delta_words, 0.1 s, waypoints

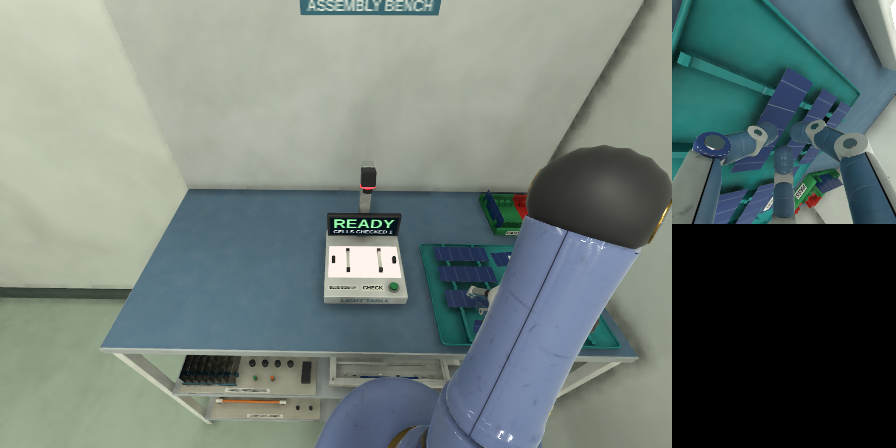R 353 660 386, -12 81 58, 2 -58 82, 14, tips 0 -15 147, 13 7 147, -13 7 146. Base. Head 0 46. Camera 736, 0 72 70, 100 0 0

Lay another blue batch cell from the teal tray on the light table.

R right 11 down 12 away 5 open 3t500498500i502501500m498502500 B500500500 E496497
